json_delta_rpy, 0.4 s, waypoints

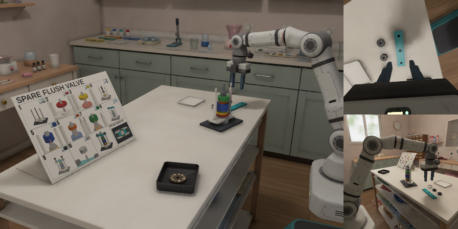R 559 -247 118, 0 0 -100, -92 39 0, 44. Base. Camera 261 1426 597, 34 -87 -35, -93 -36 0

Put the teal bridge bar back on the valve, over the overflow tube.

{"arm": {"position": {"x": -2.0, "y": -10.3, "z": -102.6}, "rotation": {"roll": -0.2, "pitch": -0.1, "yaw": 0.0}}}
